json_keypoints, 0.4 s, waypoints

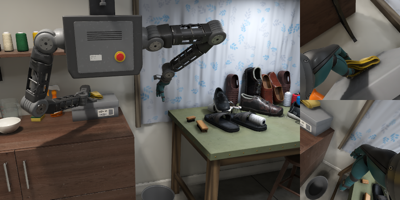R 329 -377 230, -1 0 -100, 100 0 -1, 96, tips 15 -13 123, 21 106 124, 4 106 125, -12 107 122. L 563 71 217, 78 -13 -61, -61 9 -79, 9, tips 15 -33 125, 21 -57 126, 4 -57 126, -12 -62 121. Base. Camera -1293 112 749, 92 -24 -30, -25 -97 -1
{"right": {"points": [330.1, -376.7, 349.6, 271.4, -376.9, 230.0, 387.4, -376.9, 229.3], "thumb": [15.2, -12.5, 122.8], "index": [21.0, 105.7, 124.0], "middle": [3.8, 106.4, 124.9], "ring": [-12.4, 106.7, 121.6]}, "left": {"points": [470.1, 87.6, 291.1, 554.5, 72.8, 205.9, 572.2, 70.2, 228.9], "thumb": [15.4, -32.8, 125.1], "index": [21.2, -56.8, 125.9], "middle": [4.3, -57.0, 125.6], "ring": [-12.3, -62.2, 121.3]}, "base": [0.0, 0.0, 0.000]}

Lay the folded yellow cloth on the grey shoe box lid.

{"right": {"points": [330.0, -376.6, 349.4, 271.5, -377.3, 229.6, 387.5, -376.9, 229.2], "thumb": [15.3, -12.6, 122.7], "index": [21.0, 106.0, 123.8], "middle": [3.8, 106.3, 124.6], "ring": [-12.4, 106.4, 121.7]}, "left": {"points": [454.2, 106.1, 283.1, 541.4, 91.0, 201.5, 553.6, 89.1, 217.3], "thumb": [15.5, -36.0, 123.5], "index": [21.0, -54.3, 125.2], "middle": [4.2, -56.4, 125.0], "ring": [-12.3, -60.5, 121.2]}, "base": [0.0, 0.2, 0.000]}
